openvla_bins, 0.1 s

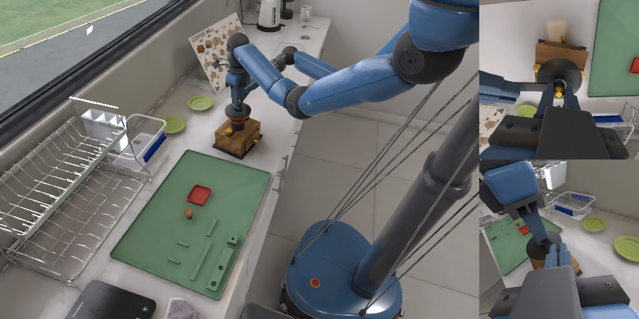R 30 -291 1213, -79 61 -4, -51 -62 60, 7. L -7 -234 1161, -1 70 72, -56 59 -58, 22. Base. Camera 1737, 1 -70 -71

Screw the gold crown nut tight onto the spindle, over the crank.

128 128 128 128 128 128 0 128 128 128 127 129 128 102 128 128 128
